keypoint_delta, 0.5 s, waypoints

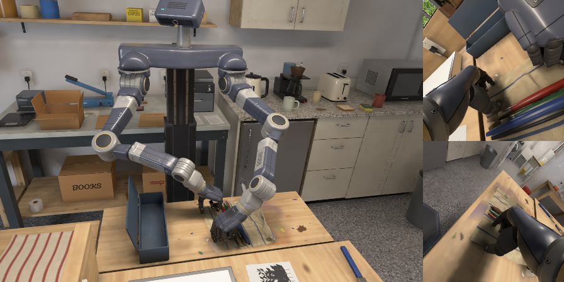R 34 762 944, 1 100 0, 96 -1 27, 32, tips 15 13 125, 15 76 125, 6 43 74, -10 40 66, -22 39 59. L 78 763 792, -1 100 0, 96 1 27, 24, tips 15 -21 124, 15 -76 126, 7 -44 74, -10 -40 66, -21 -39 60. Base. Camera 777, 2 44 90, 100 -5 0

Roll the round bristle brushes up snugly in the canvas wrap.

R503503501530500508473500492t501521497i501485498m500500495r500500495l501500497 L503503500505499503496500501t500506501i500501500m500500500l501500500 B500500500
